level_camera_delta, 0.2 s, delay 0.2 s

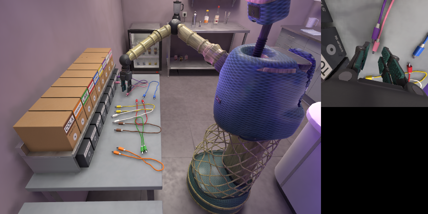R -266 727 1176, -5 99 -11, 94 1 -33, 34. Base. Camera 1637, 0 61 79, 100 -1 0

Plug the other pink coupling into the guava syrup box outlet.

R493534479500501500488 B500500500
